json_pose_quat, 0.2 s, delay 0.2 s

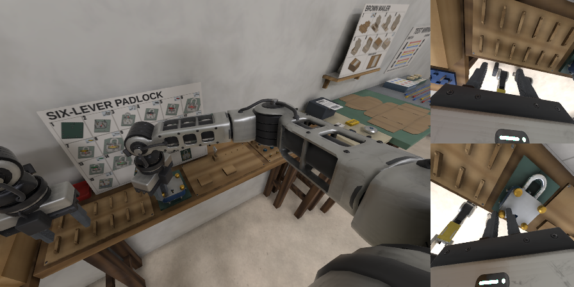R 442 -8 57, 0 0 -100, 75 -66 0, 18. L 412 207 92, 0 0 -100, 6 -100 0, 61. Base. Camera 117 -36 488, 70 -32 -64, -42 -91 0
{"right": {"position": [0.442, -0.008, 0.057], "rotation": [0.002, -0.912, -0.410, -0.001], "gripper": 0.018}, "left": {"position": [0.412, 0.207, 0.092], "rotation": [0.001, -1.000, -0.030, 0.001], "gripper": 0.061}, "base": [0.000, 0.000, 0.000]}

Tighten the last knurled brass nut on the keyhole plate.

{"right": {"rotation": [0.000, -0.999, -0.048, 0.002], "gripper": 0.008}}
